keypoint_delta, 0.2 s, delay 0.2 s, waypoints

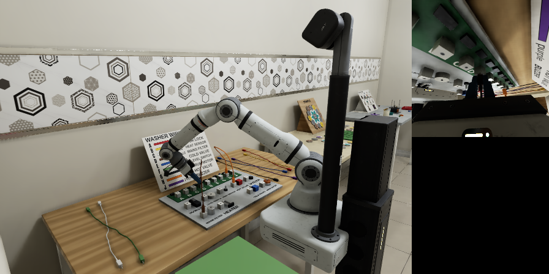R -55 539 1231, 63 76 14, -22 0 98, 12. Base. Camera 1415, -1 25 97, 100 3 0

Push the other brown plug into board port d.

R502499499503502484497502512 B500500500
